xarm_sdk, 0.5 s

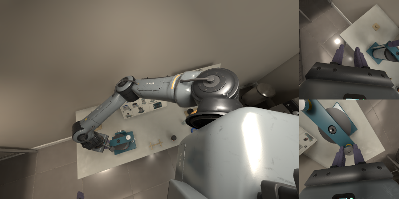R 462 -67 245, 0 0 -100, 0 100 0, 28. L 470 197 344, 55 -21 -81, -36 -93 0, 34. Camera 174 -61 1049, 10 -43 -90, -97 -22 0
right.set_servo_cartesian([461.6, -67.0, 245.2, 179.9, -0.1, 179.8])
right.set_gripper_position(251)
left.set_servo_cartesian([469.6, 196.5, 344.1, 179.9, -36.1, -21.2])
left.set_gripper_position(309)

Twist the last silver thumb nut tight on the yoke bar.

right.set_servo_cartesian([462.5, -66.7, 245.2, 180.2, 0.0, 179.7])
right.set_gripper_position(387)
left.set_servo_cartesian([470.1, 196.6, 344.1, 179.9, -36.1, -21.2])
